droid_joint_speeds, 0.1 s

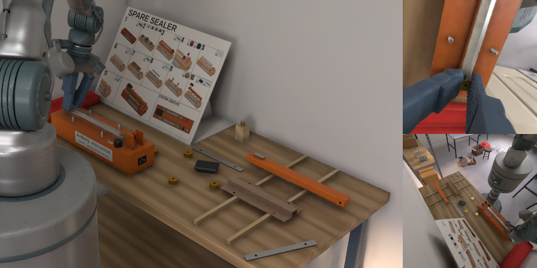R joints -47 53 89 14 51 -61, 386 445 86, -27 -1 -96, -95 -13 27, 11. Torso joints 255. Base. Camera -418 -1043 895, 58 67 -47, 77 -64 4

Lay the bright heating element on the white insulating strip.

[0.00, 0.03, -0.04, 0.00, 0.01, 0.00, 0.90, 0.000, 0.000, 0.000, 0.00]
